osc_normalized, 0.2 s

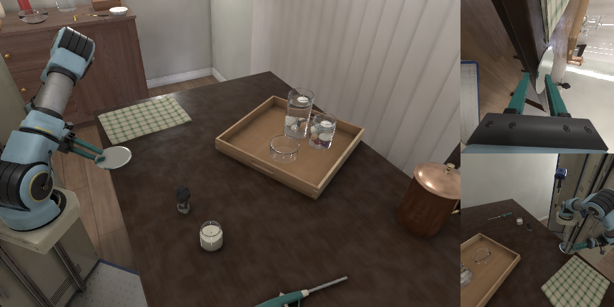R 475 -60 3, 15 -89 -43, 9 -42 90, 32. Camera -185 -787 739, 72 25 -65, 32 -95 0

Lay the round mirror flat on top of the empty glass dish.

[-0.005, -0.001, 0.004, 0.000, 0.000, 0.000, 0.99]
